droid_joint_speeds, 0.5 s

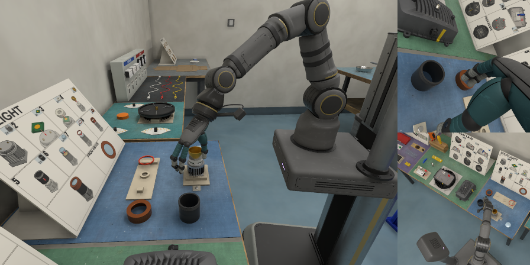R joints -4 18 29 107 8 23 -28, 453 277 938, 1 -2 -100, 64 77 -1, 70, tips 12 -2 104, 18 80 106, 3 81 106. Torso joints 505. Base. Camera 377 730 1256, 12 -88 -45, -99 -13 0

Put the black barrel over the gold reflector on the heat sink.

[0.03, 0.79, 0.40, -0.81, -0.27, 0.82, -1.03, 0.13, 0.000, 0.000, 0.000, 0.000, 0.000, 0.000, 0.000, 0.000, 0.000, 0.000, 0.000, 0.000, 0.000]
